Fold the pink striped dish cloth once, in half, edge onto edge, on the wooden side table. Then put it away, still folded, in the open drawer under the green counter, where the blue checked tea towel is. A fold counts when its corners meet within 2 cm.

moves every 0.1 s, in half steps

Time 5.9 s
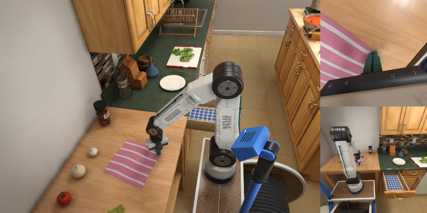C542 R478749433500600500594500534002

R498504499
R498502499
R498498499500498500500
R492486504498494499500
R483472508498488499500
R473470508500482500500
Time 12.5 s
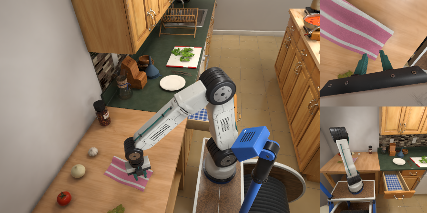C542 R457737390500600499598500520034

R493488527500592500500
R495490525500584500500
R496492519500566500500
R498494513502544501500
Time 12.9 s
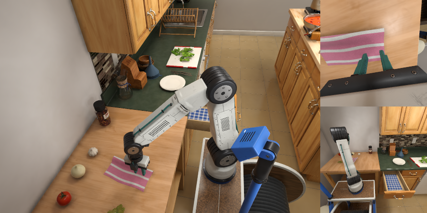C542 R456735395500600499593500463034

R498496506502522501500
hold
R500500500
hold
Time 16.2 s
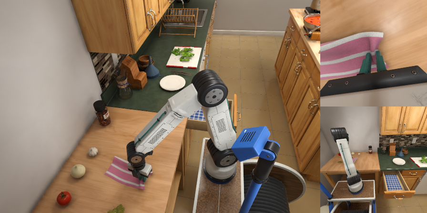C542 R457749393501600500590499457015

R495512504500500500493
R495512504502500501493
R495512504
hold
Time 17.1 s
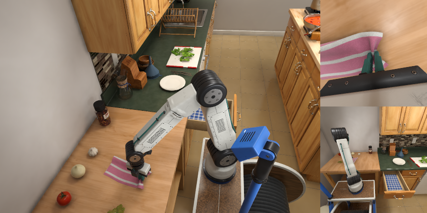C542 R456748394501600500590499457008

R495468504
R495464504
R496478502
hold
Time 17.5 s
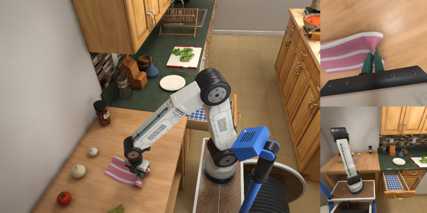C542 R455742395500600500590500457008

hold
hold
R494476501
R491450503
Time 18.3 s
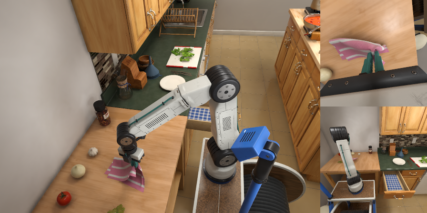C542 R451718397500600500590500457008

R483398508
R483398510
R489398516
R497402525
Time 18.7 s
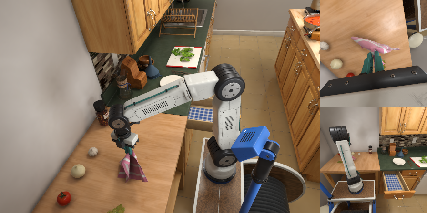C542 R448695400500600500590500457008

R514422546500498500500
R533444569
R549468580500498500500
R556490585501496498500
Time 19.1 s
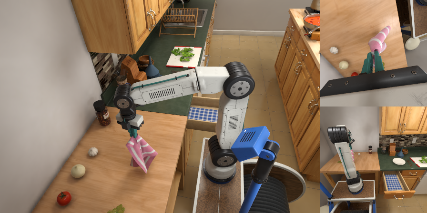C542 R456684415500600499591500458008

R559502587501496498500
R560504585
R562504586502498501500
R561506588503496499500
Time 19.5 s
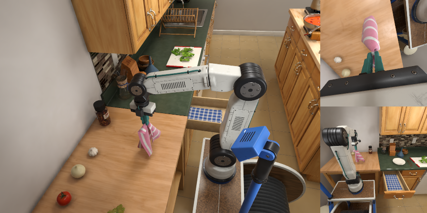C542 R469685435500600500592500460008

R562506586501496498500
R560504585501496498500
R559504587
R561506588501496498500
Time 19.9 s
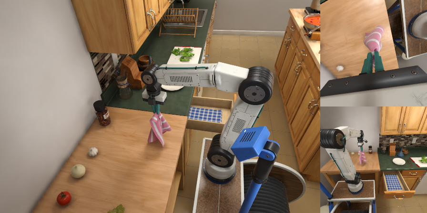C542 R483685454500600499593500463008

R562506586
R559504587503498499500
R561504588503496499500
R561504588
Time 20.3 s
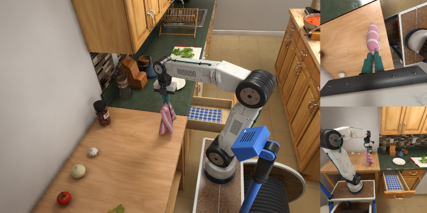C542 R496686473500600499594500465008

R561506588501498498500
R561506588501496498500
R561504588
R562504586503496499500
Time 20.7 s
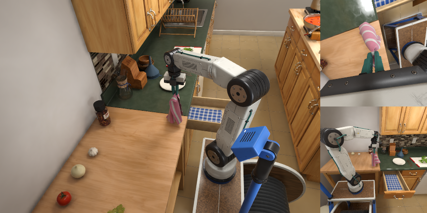C542 R509687493500600499595500467008

R561506588
R561506588501498498500
R561506588501496498500
R559506587
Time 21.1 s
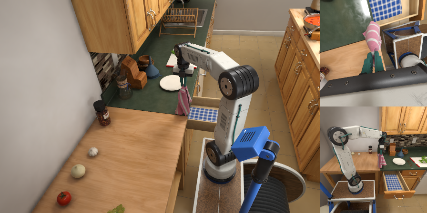C542 R522687512500600500595500470008

R559506587501498498500
R561506588501496498500
R561504588
R561506588501496498500
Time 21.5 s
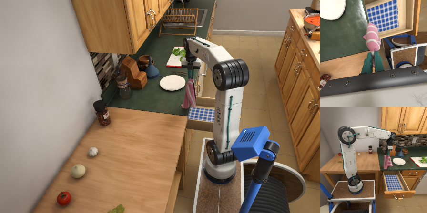C542 R536688531500600499596500472008

R561508588
R559514587501498498500
R548536572
R536558554500498500500
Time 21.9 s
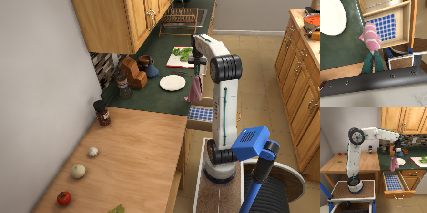C542 R547693548500600499597500474008

R521556529
R508546510
R502524501503500499500
hold
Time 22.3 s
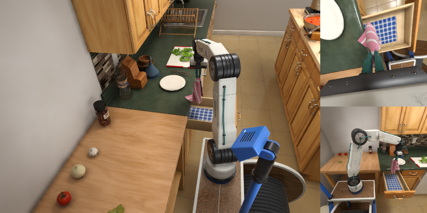C542 R549701551500600500597500474008

hold
hold
hold
hold
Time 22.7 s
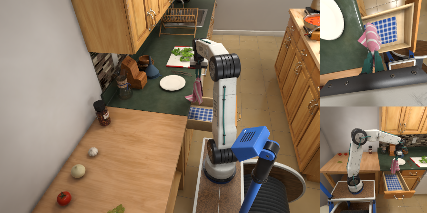C542 R549701551500600500597500474008

hold
hold
hold
hold
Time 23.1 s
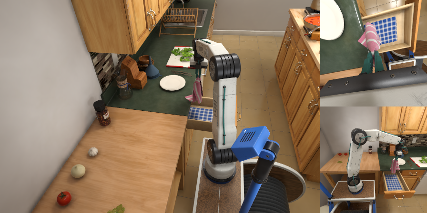C542 R549701551500600500597500474008

hold
hold
hold
hold
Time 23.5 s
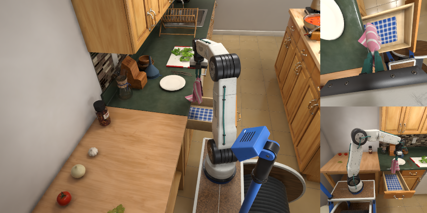C542 R549701551500600500597500474008

hold
hold
hold
hold
hold
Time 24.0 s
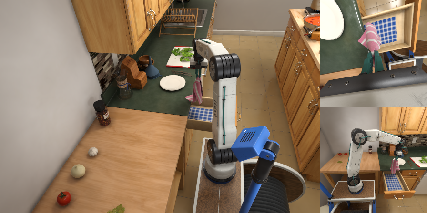C542 R549701551500600500597500474008

hold
hold
hold
hold
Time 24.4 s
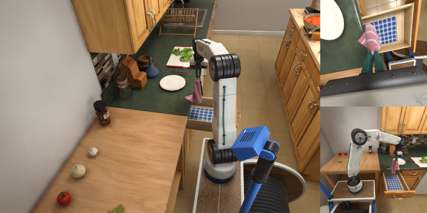C542 R549701551500600500597500474008

R498480499
R499456497
R499434494
R498418496
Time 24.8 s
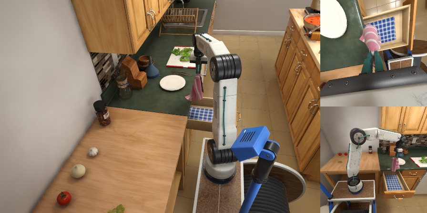C542 R549690550500600500597500474008

R496406492
R492404487
R476416469
R459436450
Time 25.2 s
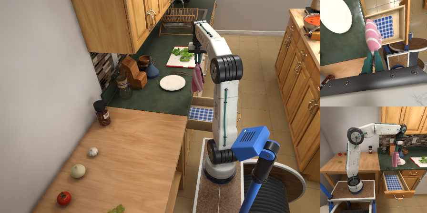C542 R545671545500600500597500474008

R444462433
R437486425
R434496423
R434498423
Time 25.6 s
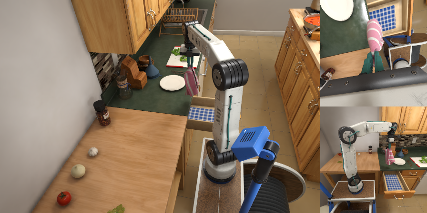C542 R531667528500600500597500474008

R432498422
R432498422
R432498422
R435498421
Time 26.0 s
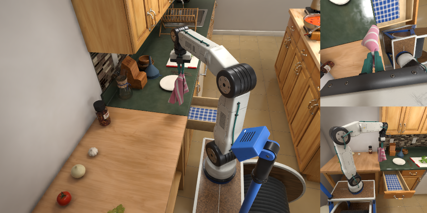C542 R516667510501600501597500474008

R436500420
R437500418
R441498416
R444498415
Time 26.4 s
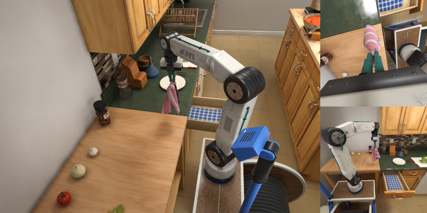C542 R503666492501600501597499474008

R446500412
R449500412
R453500409
R456500409
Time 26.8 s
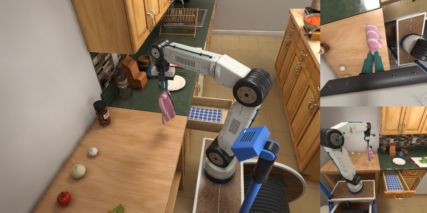C542 R492667471501600501597500474008

R458500406
R461500405
R464500405
R465500406
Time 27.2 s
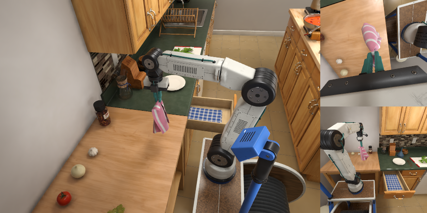C542 R484667450500600501597500474008

R467500414
R471500426
R477500445
R484500463
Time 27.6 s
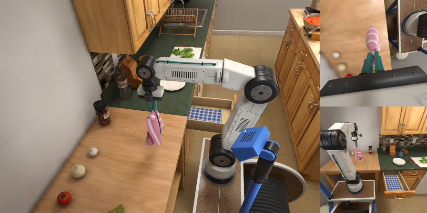C542 R479667435500600501597500474008

R494500481
hold
hold
R497500501
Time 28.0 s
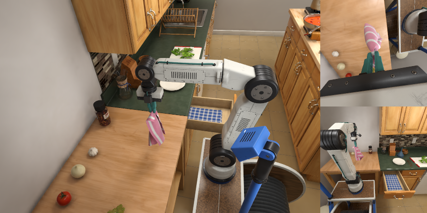C542 R478667434500600500597500474008

hold
hold
hold
hold
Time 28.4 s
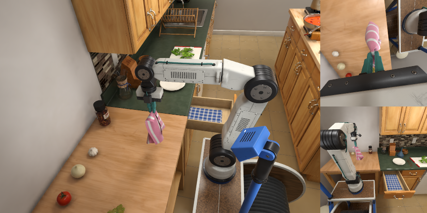C542 R478667434500600500597500474008

hold
hold
hold
hold
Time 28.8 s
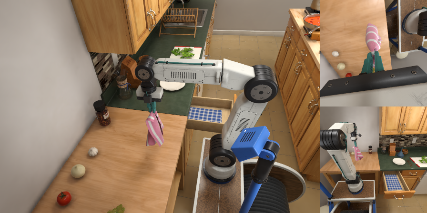C542 R478667434500600500597500474008

hold
hold
hold
hold
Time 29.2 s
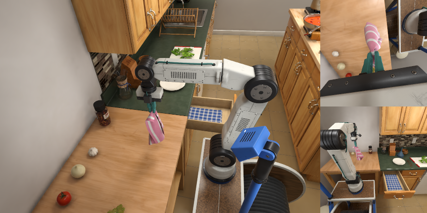C542 R478667434500600500597500474008

hold
hold
hold
hold
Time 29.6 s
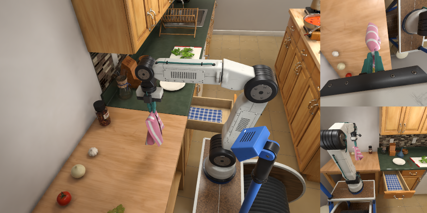C542 R478667434500600500597500474008

hold
hold
hold
hold
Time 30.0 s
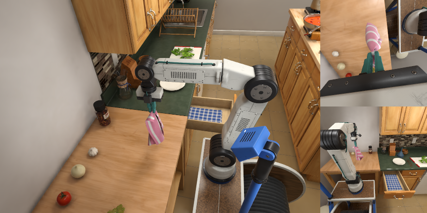C542 R478667434500600500597500474008

hold
hold
hold
hold
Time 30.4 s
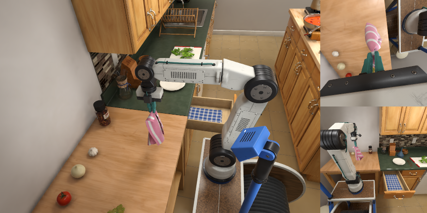C542 R478667434500600500597500474008

hold
hold
hold
hold
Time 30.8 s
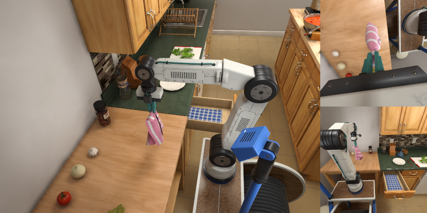C542 R478667434500600500597500474008

hold
hold
hold
hold
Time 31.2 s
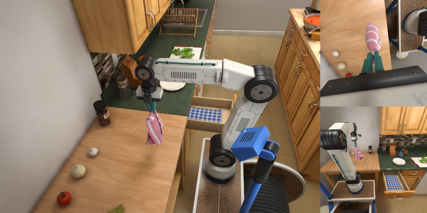C542 R478667434500600500597500474008

hold
hold
hold
hold
